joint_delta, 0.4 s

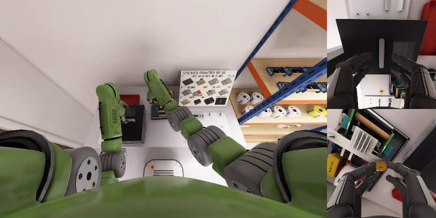R joints -28 40 10 46 141 117 43, 583 71 112, 1 -1 -100, -60 80 -1, 22, tips 19 -19 146, 18 19 146, -18 18 147, -18 -18 146. L joints 10 -37 80 69 120 147 -69, 413 255 183, 0 0 -100, 100 0 0, 46, tips 18 31 147, 18 -31 146, -18 -31 147, -18 31 146. Torso joints 848. Base. Head 0 60. Camera 100 2 827, 50 0 -87, 0 -100 0

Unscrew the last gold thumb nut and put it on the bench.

R500500500499500501499502t500499500i500501500m500495500r500505500 L500500500500500500500501t500500500i500499500m500499500r500500500 B500500500
